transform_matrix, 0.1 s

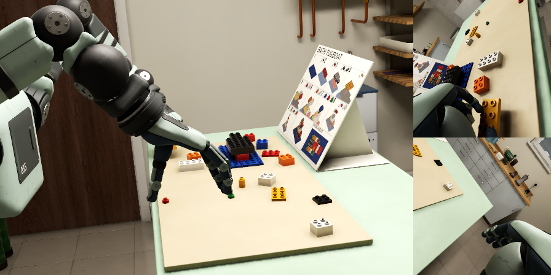R 463 -371 213, 0 0 -100, 98 21 0, 81, tips 13 -10 103, 18 89 104, 3 89 105, -11 90 102. L 390 446 47, 0 0 -100, -79 61 0, 16, tips 14 -19 91, 14 -58 92, 6 -37 56, -8 -34 49. Base. Camera 496 -1109 490, 0 96 -27, 100 -2 -8
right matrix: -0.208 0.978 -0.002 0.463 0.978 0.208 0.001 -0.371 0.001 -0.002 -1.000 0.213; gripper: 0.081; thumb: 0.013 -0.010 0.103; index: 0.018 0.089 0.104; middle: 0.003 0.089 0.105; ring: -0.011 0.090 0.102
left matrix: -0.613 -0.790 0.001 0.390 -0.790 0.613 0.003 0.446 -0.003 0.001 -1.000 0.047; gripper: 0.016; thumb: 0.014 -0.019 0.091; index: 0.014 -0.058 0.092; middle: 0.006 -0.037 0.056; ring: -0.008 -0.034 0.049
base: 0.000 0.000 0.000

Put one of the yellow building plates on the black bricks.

right matrix: -0.208 0.978 -0.002 0.463 0.978 0.208 0.002 -0.371 0.003 -0.002 -1.000 0.213
left matrix: -0.613 -0.790 -0.001 0.391 -0.790 0.613 0.002 0.446 -0.001 0.002 -1.000 0.048; gripper: 0.001; thumb: 0.015 -0.031 0.087; index: 0.016 -0.046 0.087; middle: 0.006 -0.037 0.055
